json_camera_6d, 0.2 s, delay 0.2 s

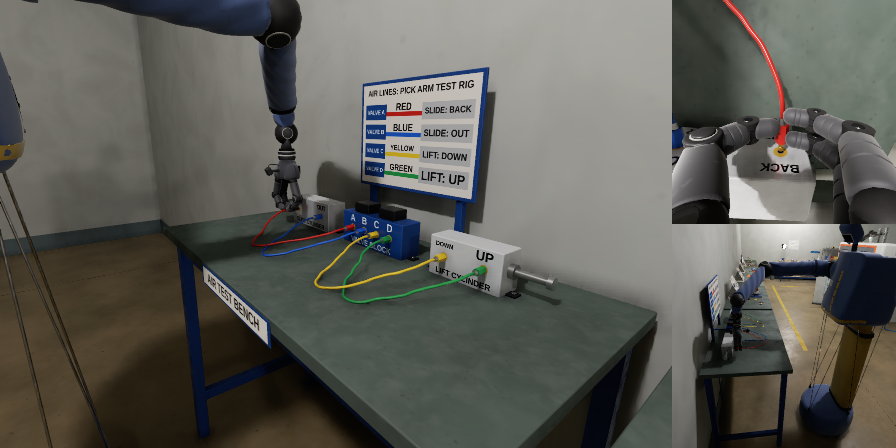R -169 -50 1313, -1 97 25, -62 -21 76, 4, tips 0 -16 159, 15 8 161, -15 12 161. Base. Camera 336, 0 -97 -25
{"arm": {"position": [-0.169, -0.050, 1.313], "rotation": [-0.788, 0.149, -0.598, -0.616, -0.205, 0.761], "gripper": 0.004, "thumb": [0.000, -0.016, 0.159], "index": [0.015, 0.008, 0.161], "middle": [-0.015, 0.012, 0.161]}, "base": [0.000, 0.000, 0.000]}

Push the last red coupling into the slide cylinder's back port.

{"arm": {"position": [-0.161, -0.048, 1.319], "rotation": [-0.788, 0.150, -0.597, -0.615, -0.205, 0.761], "gripper": 0.000, "thumb": [0.000, 0.004, 0.146], "index": [0.015, -0.009, 0.150], "middle": [-0.015, -0.005, 0.150]}, "base": [0.000, 0.000, 0.000]}
